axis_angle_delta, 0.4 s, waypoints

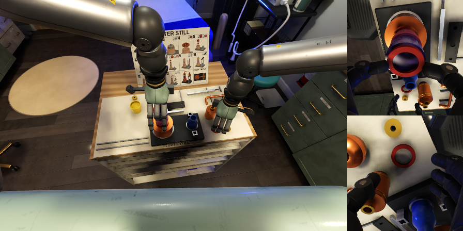R 453 -215 948, 0 0 -100, -95 32 0, 69, tips 0 -44 145, 23 42 146, 0 43 146, -23 42 146. L 444 46 1058, 0 0 -100, 100 -6 0, 40, tips 0 30 130, 23 -80 145, 0 -28 131, -23 -78 145. Base. Head -1 57. Camera 125 -2 1516, 54 -1 -84, -1 -100 0

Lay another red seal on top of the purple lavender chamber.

right position: 0.0 0.0 0.0; gripper: 6.9; thumb: 0.0 0.0 0.0; index: 0.0 0.0 0.0; middle: 0.0 0.0 0.0; ring: 0.0 0.0 0.0
left position: 0.0 -0.4 -0.3; rotation: -0.87 0.47 -0.15 1.2; gripper: 2.6; thumb: 0.0 -0.5 -0.1; index: 0.0 0.0 0.0; middle: 0.0 0.7 -0.3; ring: 0.0 -0.1 0.0
base: 0.0 0.0 0.0
head: -0.1 -0.1
